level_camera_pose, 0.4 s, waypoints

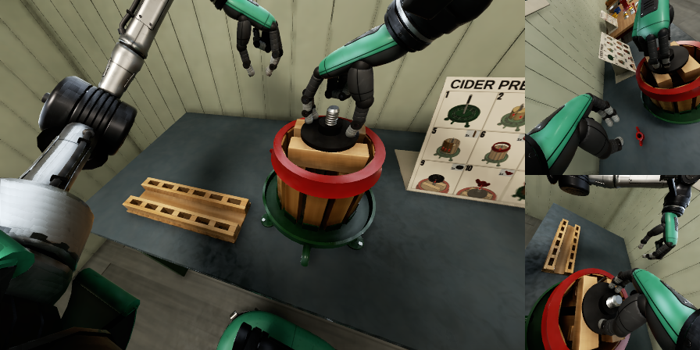R 103 177 276, 0 100 1, -70 -1 71, 61, tips 15 9 124, 24 84 126, 6 85 126, -10 41 65, -21 38 58. L -14 144 472, 0 100 0, -100 0 -3, 26, tips 14 -22 124, 24 -62 125, 7 -62 125, -10 -42 56, -21 -41 51. Base. Camera 465, -7 74 67, 100 9 0
R526544319500600501430499571061t500500500i500500500m500500500r500500500l500500500 L496536368500600500400500497026t500500500i500500500m500500500r500500500l500500500 B500500500

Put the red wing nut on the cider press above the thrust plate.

R526536319500600501430499571061t500499500i500501500r500499501l500501501 Li500499500l500501501
